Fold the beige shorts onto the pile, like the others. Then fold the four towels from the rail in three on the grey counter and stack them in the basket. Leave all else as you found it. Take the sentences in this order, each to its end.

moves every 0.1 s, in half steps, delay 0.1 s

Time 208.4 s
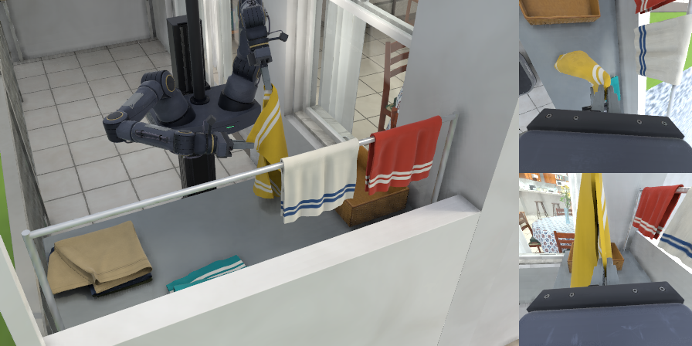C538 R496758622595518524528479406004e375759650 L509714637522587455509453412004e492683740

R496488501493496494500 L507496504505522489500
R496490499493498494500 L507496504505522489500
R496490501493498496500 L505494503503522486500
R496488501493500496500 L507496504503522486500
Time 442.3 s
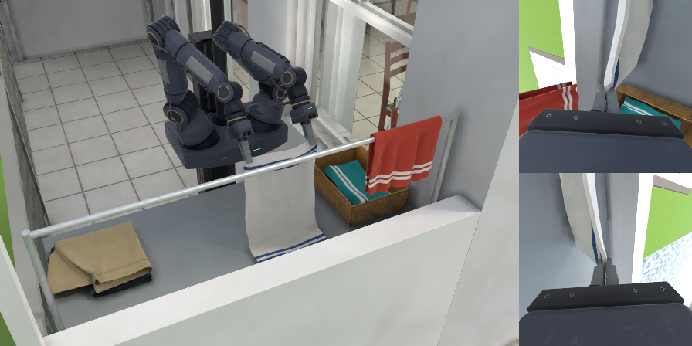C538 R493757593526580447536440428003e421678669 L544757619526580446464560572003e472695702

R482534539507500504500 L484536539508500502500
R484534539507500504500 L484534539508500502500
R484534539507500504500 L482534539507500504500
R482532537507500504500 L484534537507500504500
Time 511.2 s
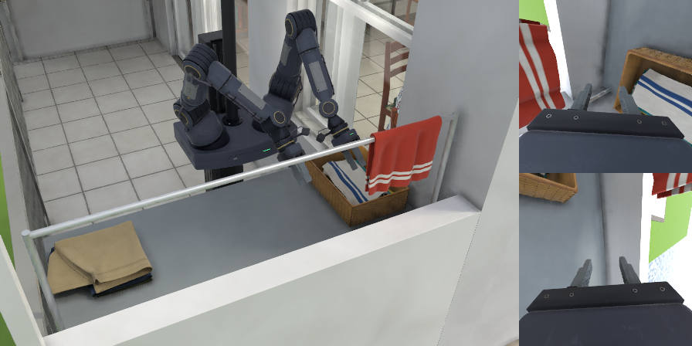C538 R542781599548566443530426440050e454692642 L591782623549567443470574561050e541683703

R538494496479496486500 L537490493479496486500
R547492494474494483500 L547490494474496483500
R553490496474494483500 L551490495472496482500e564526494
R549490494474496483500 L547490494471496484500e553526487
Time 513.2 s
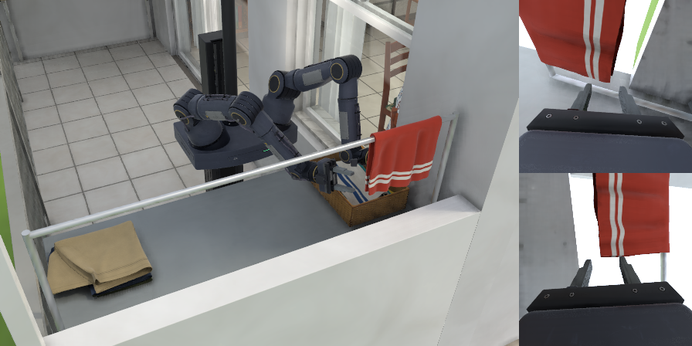C538 R580775593570471435487405528050e491730632 L628775616569471434513595472050e577718681

R507496496484498491500 L509496496482498491500
R507498496484500491500 L507496498484498491500
hold
L499498502
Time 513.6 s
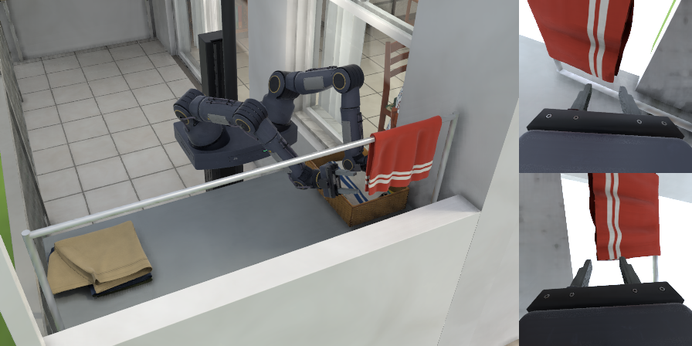C538 R582775592568461439481409538050e494735632 L630775616569461439519591462050e579724679

hold
hold
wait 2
R496498501 L494496498
R494498498 L492496498
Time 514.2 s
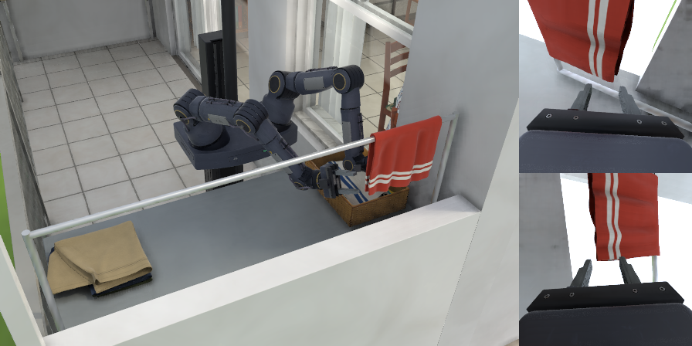C538 R582775592568460439481409538050e494735632 L630775616569460439519591462050e579725679

R492498498
hold
hold
R499498502 L498496499
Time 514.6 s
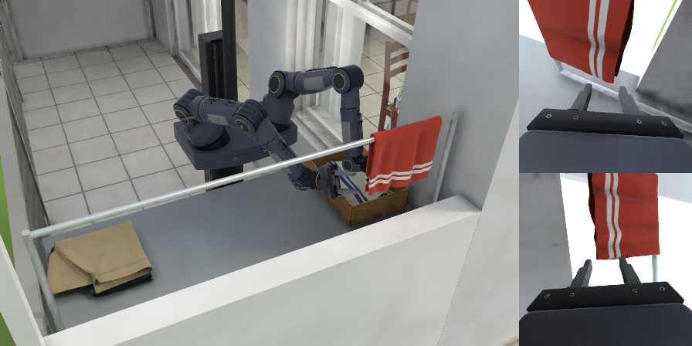C538 R581775591568460439481409538050e494735632 L629775615569460439519591462050e579724678

R503496497 L502496494
R506494491 L505494489
R509492488500498500500 L510492486
R512490487 L512490485
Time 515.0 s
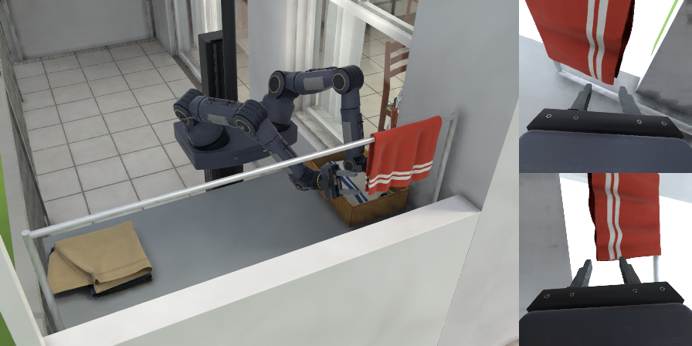C538 R583774590569460439481409538050e494736632 L631774613569460439519591462050e579725678

R512490485 L512488485498500499500
R512488485 L512488485
R512488485 L515488483
R514488485 L515486483
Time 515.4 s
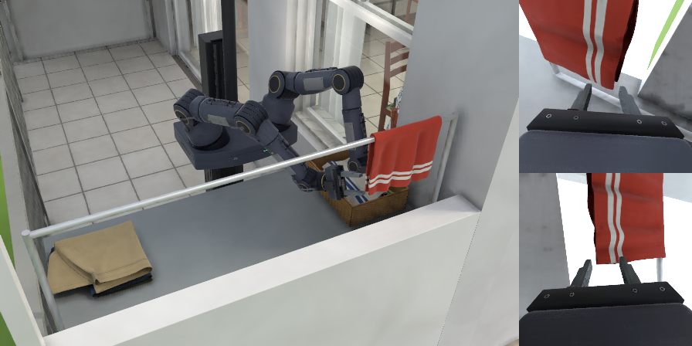C538 R586772586569461439481409538050e494737632 L635772609569460439519590462050e579725678

R514486487 L514486485
R513486489 L511486489
R511486490 L509486490e507502506
R508488492 L508488492e507502506
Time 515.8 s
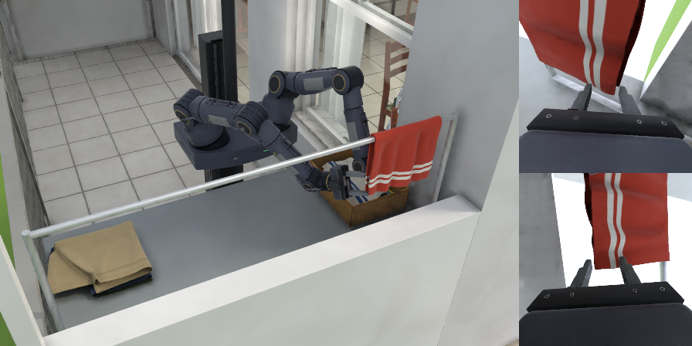C538 R590770583569461439481409538050e495737632 L638769606569460439519590462050e579725678

R503492495 L505492495
hold
hold
R496498501498500499500
hold
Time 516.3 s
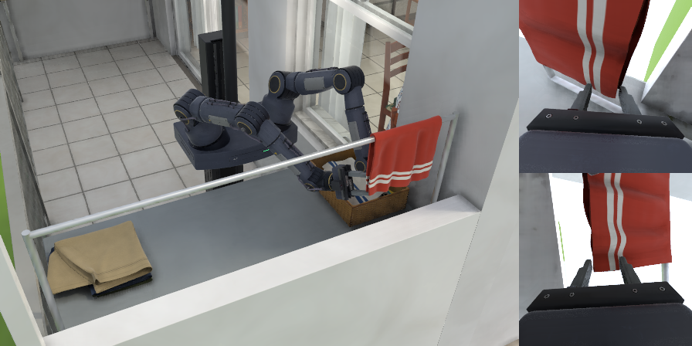C538 R591769582569461439481409538050e495738632 L639769605569460439519590462050e580725679

R496498501500500500496 L498496501500500500496
R496494499 L498494501
R499492498500502500492 L496492501500502500492
R499492498 L496492501
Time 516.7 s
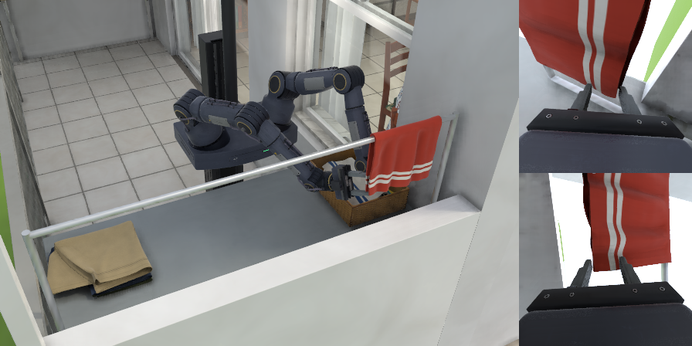C538 R591768582569460439481409538042e495737632 L639768605569460439519590462049e580725679

R498494499 L498492501
hold
hold
R496498501500500500490 L498498501502500501490
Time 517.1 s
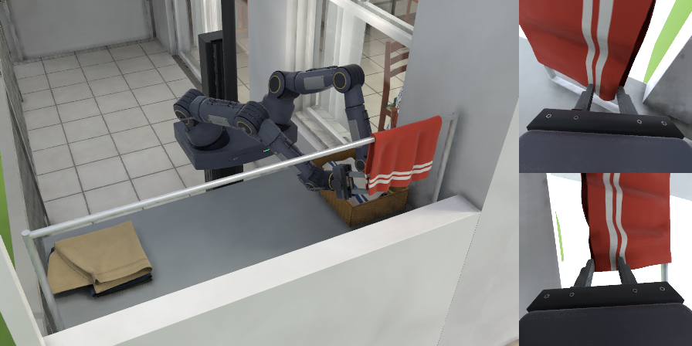C538 R591768582568460439482409538042e495737632 L639767605568460439518590462042e580724679

hold
hold
R498498499
hold
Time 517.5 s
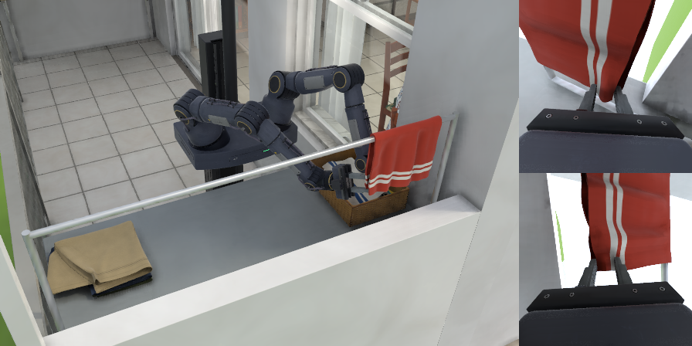C538 R591768582568461439482409538032e495737632 L639767606568461438518591462032e579724680

hold
hold
hold
hold
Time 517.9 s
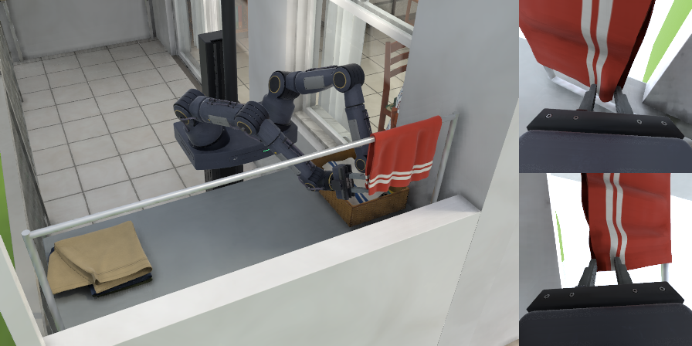C538 R591768581569461439482409538032e495737632 L639767606568461438518591462032e579724680

hold
hold
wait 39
R498496501498500499490 L496496499498500499490
R498496501498500499490 L496496499498500499490
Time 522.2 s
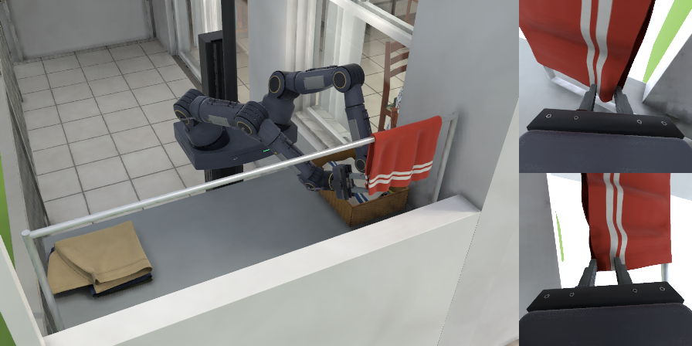C538 R591768581568460439482410539032e495737632 L639767605568461439518591462032e579724679

R496498501500500500490 L498498501500500500490
R496498501500500500490 L497498503500500500490
L498498501501500498493
R498498501501500498497
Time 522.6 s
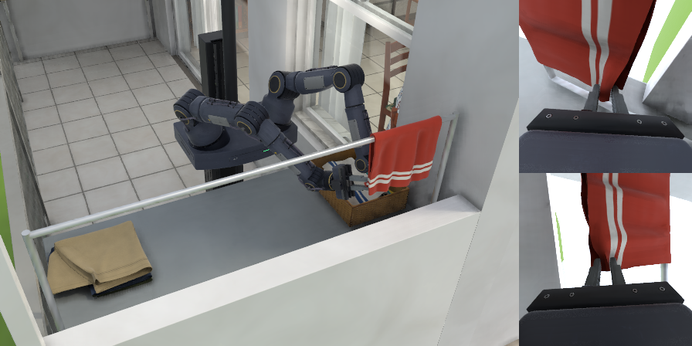C538 R591768581569460439482410539017e495737632 L639767605568460439518591462016e579724679

hold
R498498501500500500500
R496498501500500500493 L496496501500500500492
R496498501500500500493 L496498501500500500492
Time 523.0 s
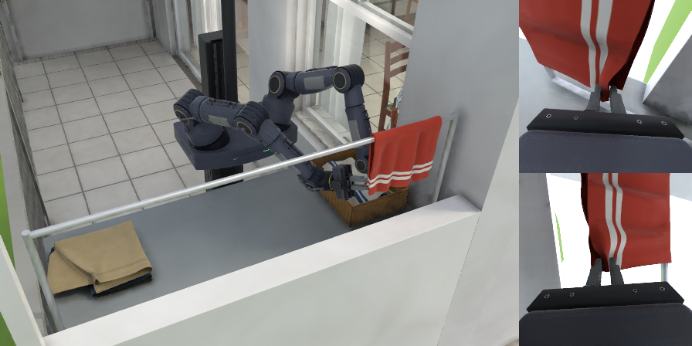C538 R591768581568460439481410538006e495737632 L639767605568460438519591462011e579724679

L498498501500500500494
L498498501500500500494
L498496501500500500494
hold
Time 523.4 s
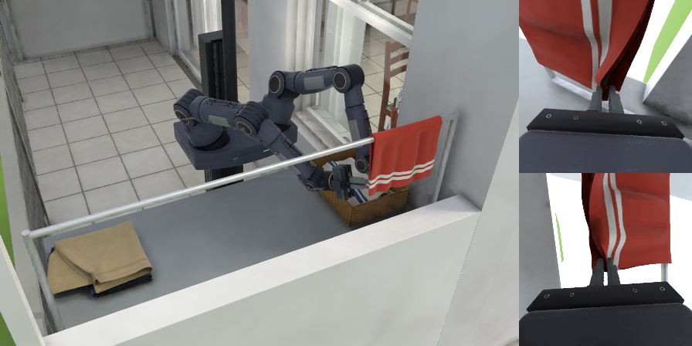C538 R591768581568460439481410538006e495737632 L639767605568460438519591462009e579724679

L498498501500500500495
L498498501500500500495
L498498501500500500495
hold
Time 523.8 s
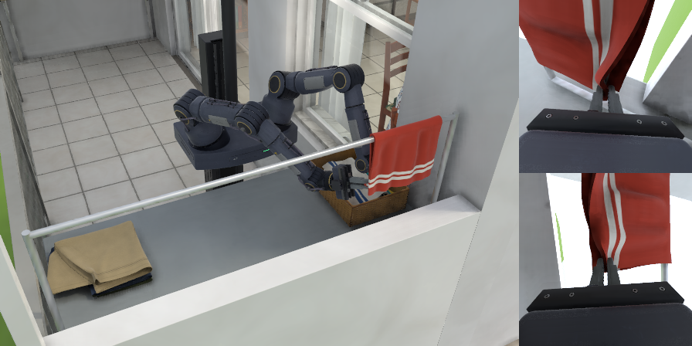C538 R591768581568460439481410538006e495737632 L639767605568460438518591462009e579724679

hold
hold
hold
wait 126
R489492510 L487492509
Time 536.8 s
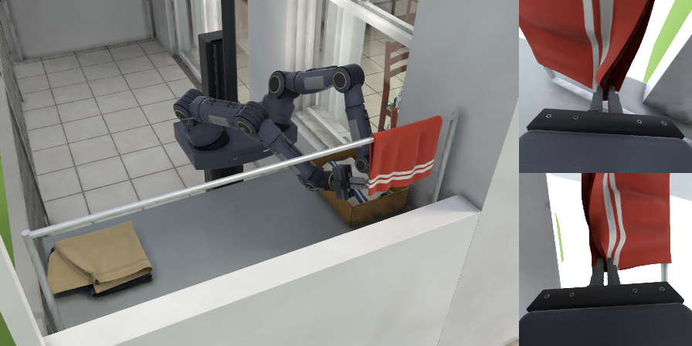C538 R591768581568460439481410538006e495737632 L639767605568460438518591462009e579724679

R481488518 L479488517
R475484524502502501500 L475484522
R475482524e492468506 L474484526502500501500
R472480526502502499500e492468508 L472482528502502501500
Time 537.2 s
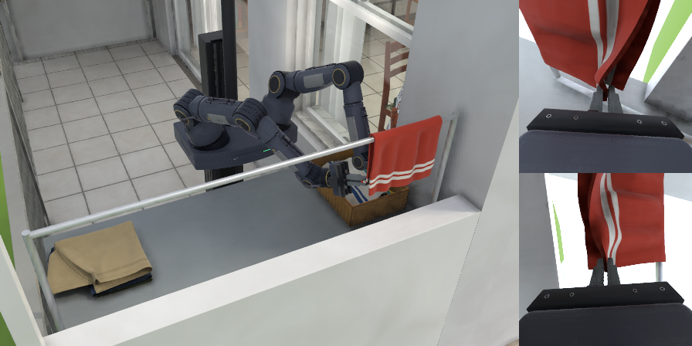C538 R587765585568461438482409538006e493731633 L635765609568461438518591463009e578719682

R468482529 L468480529502502499500
R469482529502500499500 L468482527
R470480527502502499500 L468480527
R470480527502502501500 L470482527500502500500
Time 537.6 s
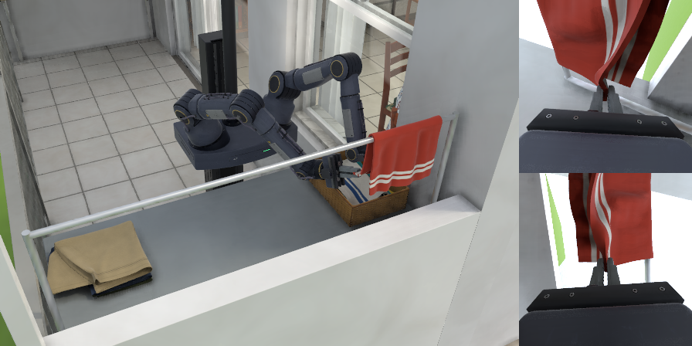C538 R582762590568462437482409536006e490726634 L630762614568462437518592464009e577714684

R472482528 L472482526502502501500
R475484524502502499500 L473486522
R478488519 L476488519
R487492511 L486492513
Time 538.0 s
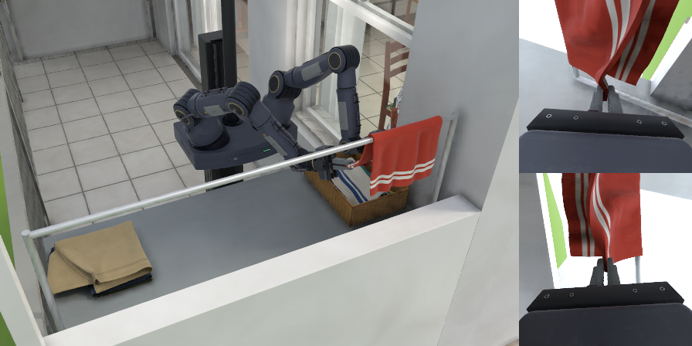C538 R576759596567463436483408535006e487720635 L624759619567463436517592465009e575709688

hold
hold
hold
hold
hold
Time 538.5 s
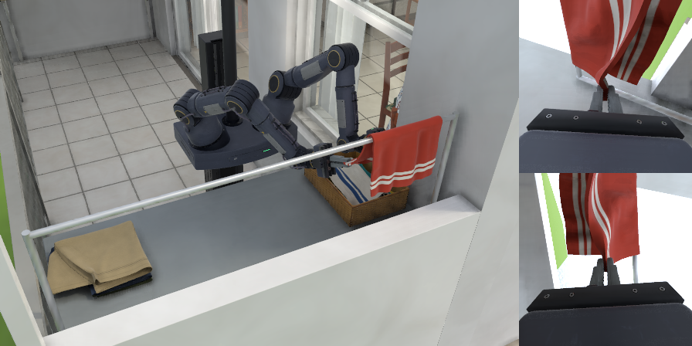C538 R575758597566463435482408535006e487719635 L623758621567463436517592465009e574708688

R488490505 L488488505501502498500
R479480509502502501500 L481480509502502499500
R473474509 L477476510502502501500
R473476509502502501500 L476474512502502501500
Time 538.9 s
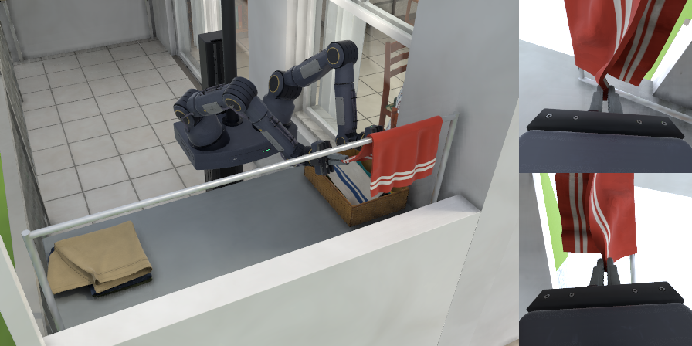C538 R572756598566464434483408534006e485716635 L621756622566463435517592466009e573706690

R473476509 L474474512
R472474511502502499500 L472474511502504499500
R470472513502504499500 L472472513
R467470514 L471470515502504501500
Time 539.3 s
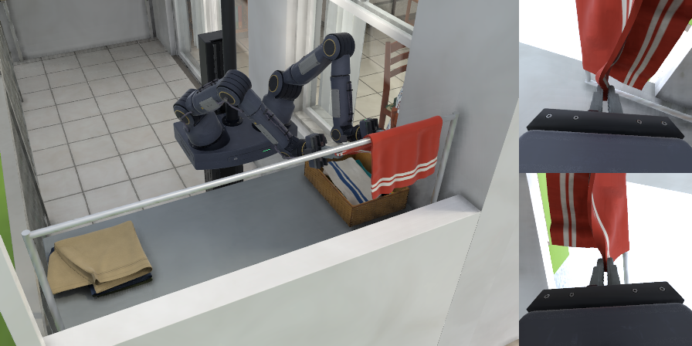C538 R566750600565465432484407533006e479709636 L615750625565464432517593467009e570699695

R467470514502502501500 L469470515
R466470512502504499500 L467468514502502499500
R464468511502504499500 L465468514502504499500
R463466513502504499500 L467468514
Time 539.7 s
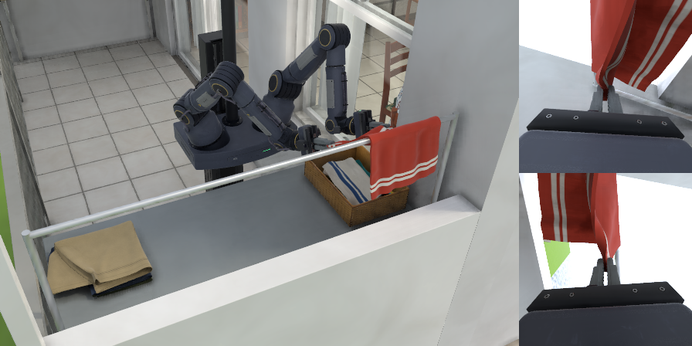C538 R560744603563465431484407532006e474704638 L609744627563466431516593468008e567694700

R463466515 L465466515501504498500
R461466514502504501500 L463466515502504499500
R461466514 L463466515502504501500
R460466516501504498500 L463464515501504498500
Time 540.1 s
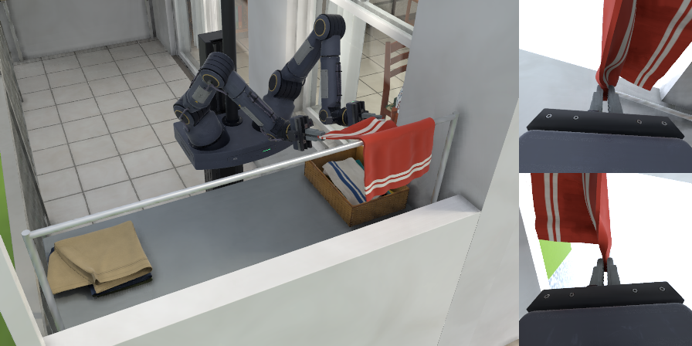C538 R551736606562467429485406531006e465696642 L601737631561467428515594469008e562687710

R459466514501504498500 L461464514501504498500
R459464514501504498500 L460464516501504498500
R457462515501504498500 L460464518500504500500
R457462515501504498500 L460464516501504498500
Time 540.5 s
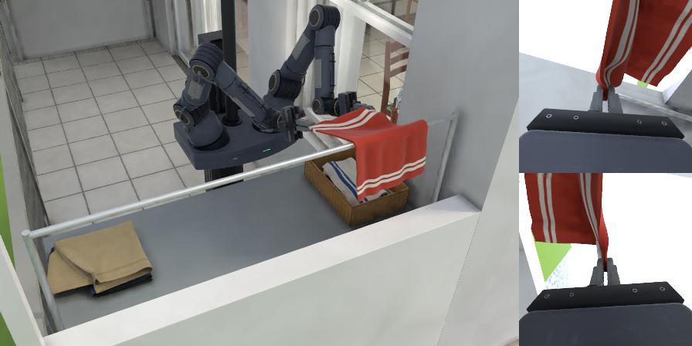C538 R542729609559467427485406531006e456690646 L593729634559466426515594469008e558683720

R459464516501504498500 L459462516501504498500
R459464514501506498500 L459462516501504498500
R457464515 L459464516501504498500
R457464515501504498500 L459464514500504500500
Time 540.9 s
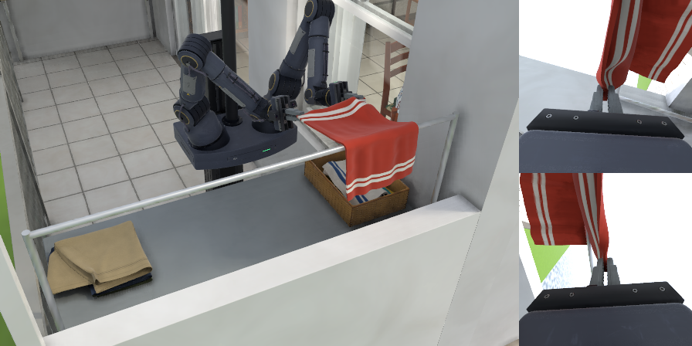C538 R534721612557466425485406531006e446685651 L584721637556466424516594470008e554680731

R457462513501504498500 L459462516500504500500
R457462515501504498500 L459464516501504498500
R457464515501506498500 L457466515501506498500
R457464515 L457464515501506498500
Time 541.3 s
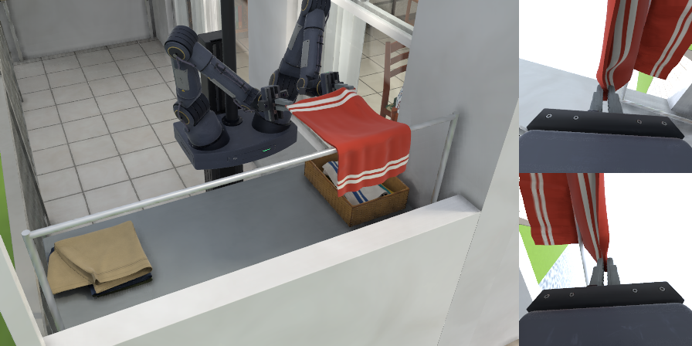C538 R524714614554466423485406531006e435681658 L575714640553466422515594469008e552680742

R457466515501504498500 L459466516501504498500
R454466517501504498500 L456468517501504498500
R457470515501504498500 L459470516501504498500
R457468515501504498500 L458468518501504498500
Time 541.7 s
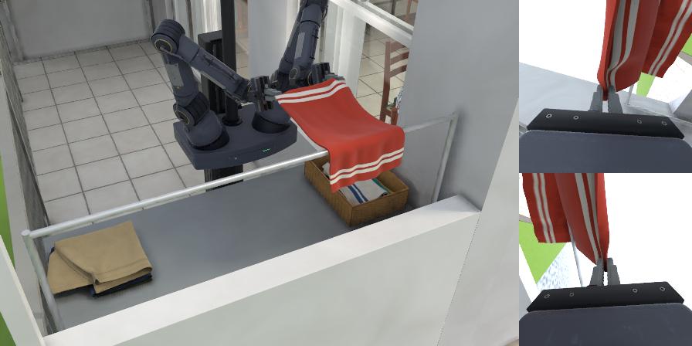C538 R515707617551466421485406531006e423679666 L566707643550466421516594470008e551681751

R459470516501504498500 L458470518500504500500
R458470518501506498500 L459472516500504500500
R458474518 L460472516501504498500
R459476514500504500500 L460474516501504498500
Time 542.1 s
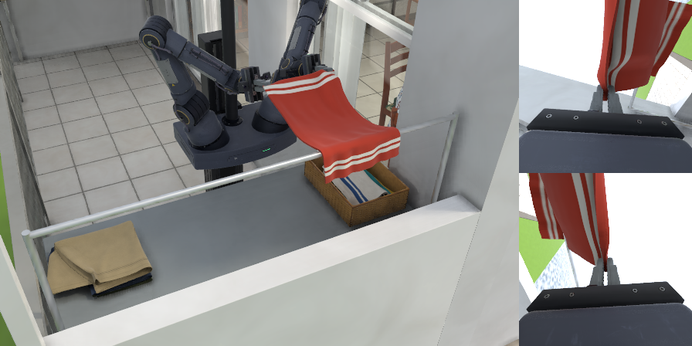C538 R508701620548466420485406531006e414680672 L559702646548466419515594470008e552683757

R459474514501504498500 L460476516501504498500
R461476514501504498500 L463476515501504498500
R463476515501504498500 L463476515500504500500
R465478515501504498500 L465478514500504500500
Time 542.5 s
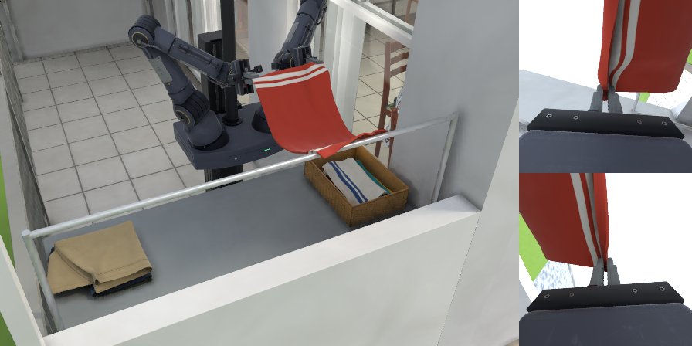C538 R498696624546465418485406531006e401683682 L549696649545466417515594470008e553685763

R465480514502504501500 L467480514
R465480514500504500500 L467480514501502498500
R468482512501504498500 L468482512501504498500
R470484511 L472484511
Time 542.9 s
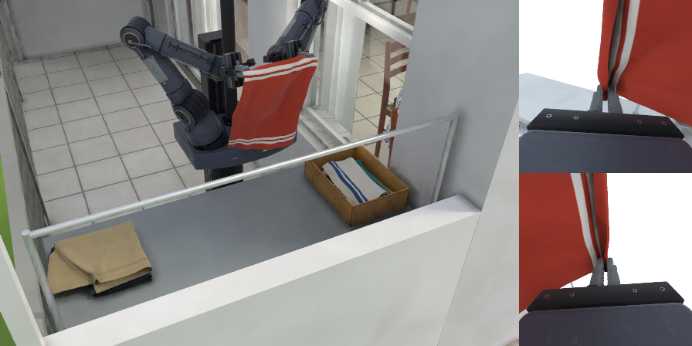C538 R491692626543466417485406531006e393687689 L542692652543466416515594470008e554687766

R472484511501502498500 L474484512500502500500
R475486510501504498500 L475486510500502500500
R484492506 L484492506
hold
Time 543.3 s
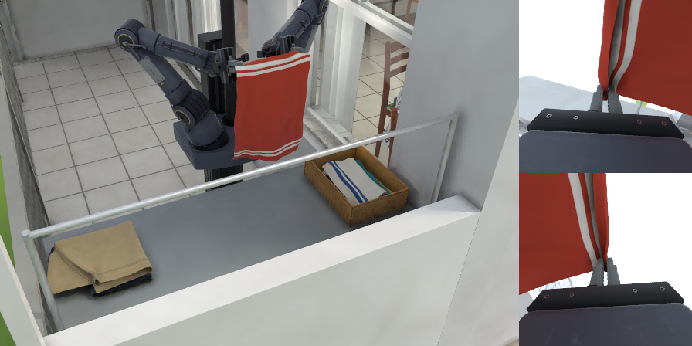C538 R486689628541466416484406531006e387691693 L537689654542466416515594470008e554687766

hold
hold
hold
hold
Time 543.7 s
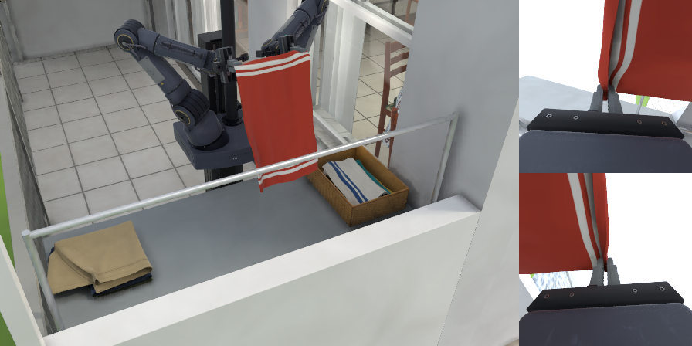C538 R486689628541466416485406531006e387691693 L537689654542466416515594470008e554687766

L501500502
R502500501 L504502501
hold
L502500501
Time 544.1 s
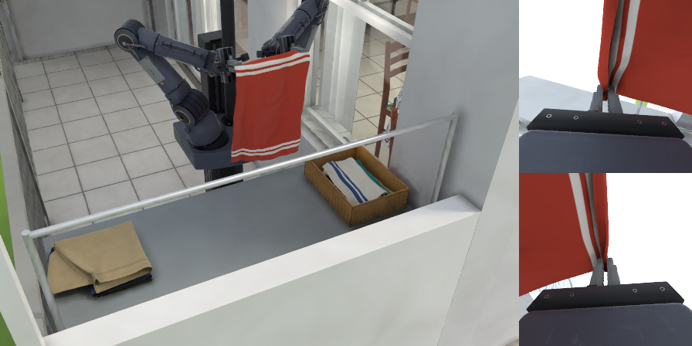C538 R486689628542466416485406531006e387691693 L538690654542466416515594470008e554687766

hold
hold
hold
hold
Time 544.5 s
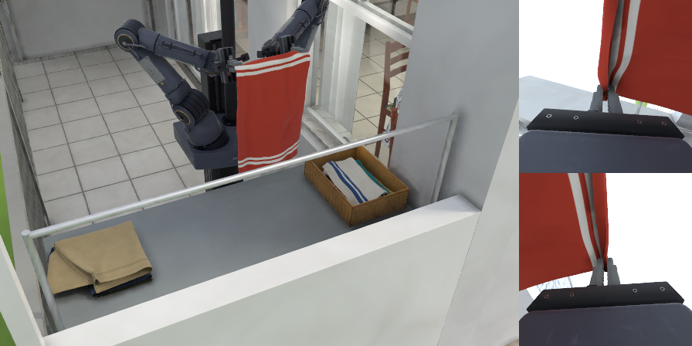C538 R486689628542466416485406531006e387691693 L538690654542466416515594470008e554687766

hold
hold
hold
hold
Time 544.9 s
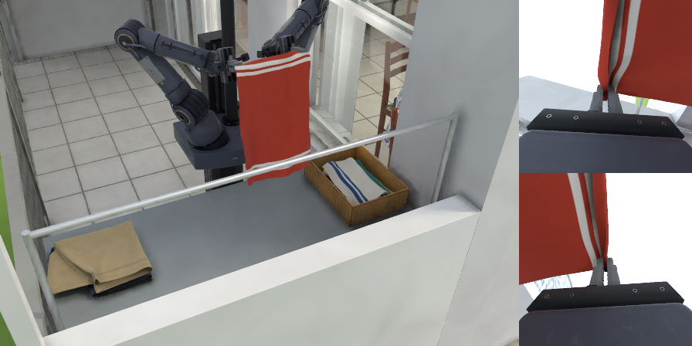C538 R486689628542466416485406531006e387691693 L538690654542466416515594470008e554687766

hold
hold
hold
hold
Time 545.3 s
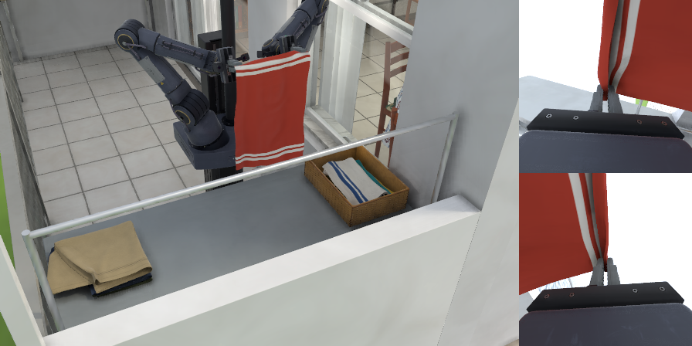C538 R486689628541466416485406531006e387691693 L538690654542466416515594470008e554687766

hold
hold
hold
hold
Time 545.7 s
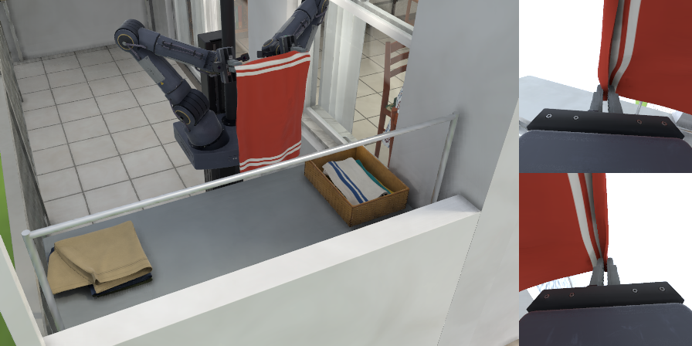C538 R486689628541466416485406531006e387691693 L538690654542466416515594470008e554687766

hold
hold
hold
hold
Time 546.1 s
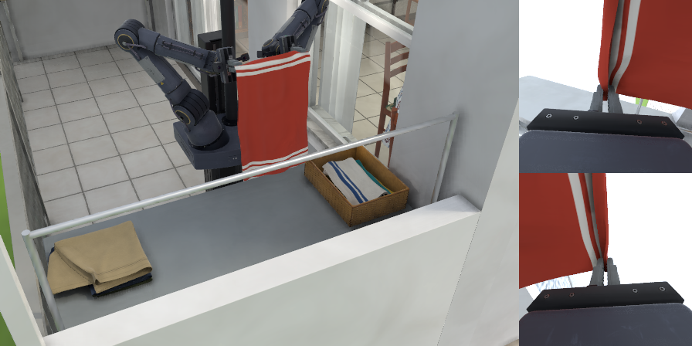C538 R486689628542466416485406531006e387691693 L538690654542466416515594470008e554687766

hold
hold
hold
hold
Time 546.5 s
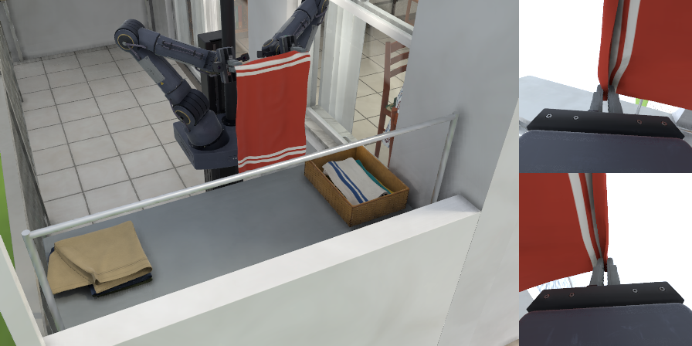C538 R486689628542466416485406531006e387691693 L538690654542466416515594470008e554687766

hold
hold
hold
hold
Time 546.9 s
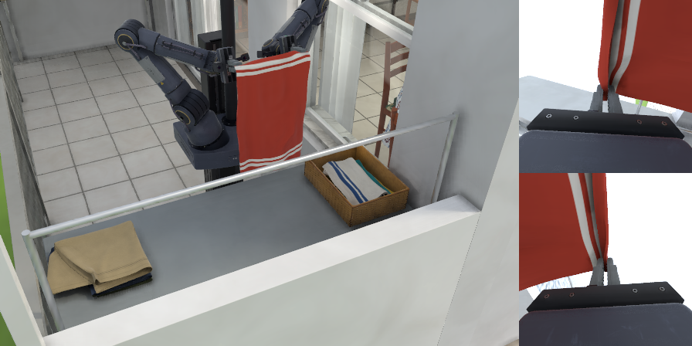C538 R486689628542466416485406531006e387691693 L538690654542466416515594470008e554687766

hold
hold
hold
hold
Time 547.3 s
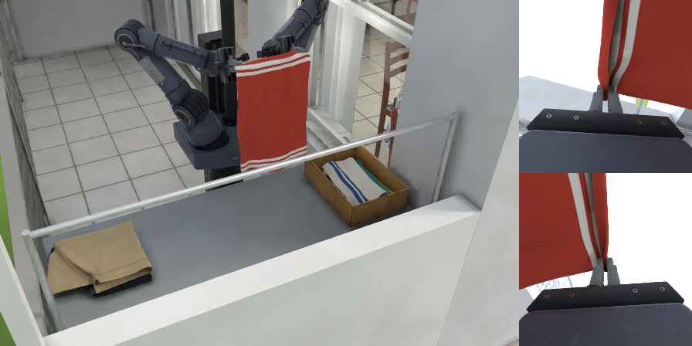C538 R486689628542466416485406531006e387691693 L538690654542466416515594470008e554687766

hold
hold
hold
hold
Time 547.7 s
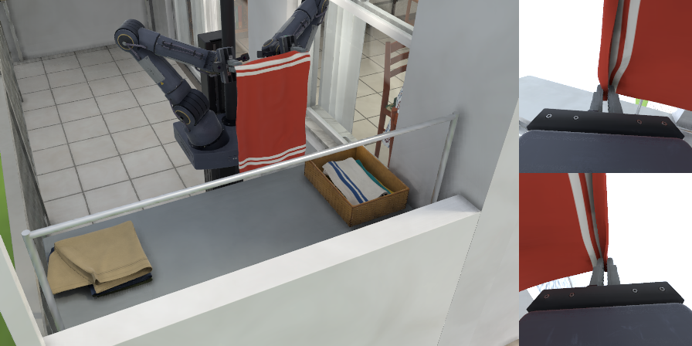C538 R486689628541466416485406531006e387691693 L538690654542466416515594470008e554687766

hold
hold
hold
hold
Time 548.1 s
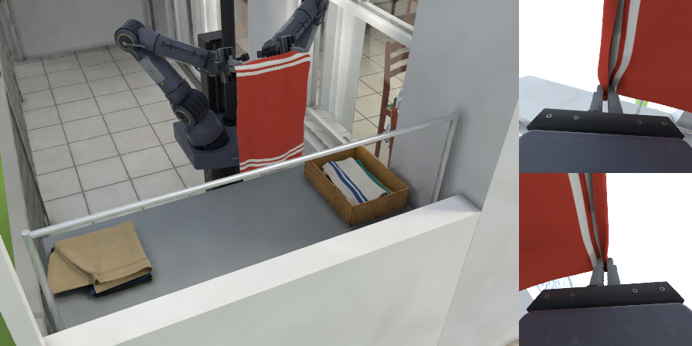C538 R486689628542466416485406531006e387691693 L538690654542466416515594470008e554687766

hold
hold
hold
hold
